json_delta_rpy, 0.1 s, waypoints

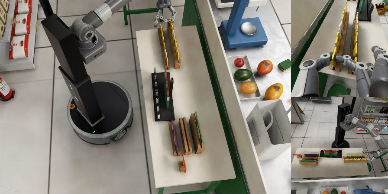R 706 -116 131, -26 -73 -63, -89 43 -13, 0, tips 0 -27 175, 30 103 172, 0 -5 163, -30 103 172. Base. Camera -464 -1206 1798, 31 37 -87, 75 -66 -1

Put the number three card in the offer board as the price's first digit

{"arm": {"position": {"x": -0.3, "y": 0.6, "z": 0.2}, "rotation": {"roll": -0.1, "pitch": 0.5, "yaw": -0.7}, "thumb": {"thumb_x": 0.0, "thumb_y": 20.8, "thumb_z": -9.5}, "index": {"index_x": 0.0, "index_y": 0.1, "index_z": -0.1}, "middle": {"middle_x": 0.0, "middle_y": -12.6, "middle_z": -8.0}, "ring": {"ring_x": 0.0, "ring_y": 0.1, "ring_z": -0.1}}, "base": {"forward": -0.1, "left": 0.0, "turn_left": 0.0}}
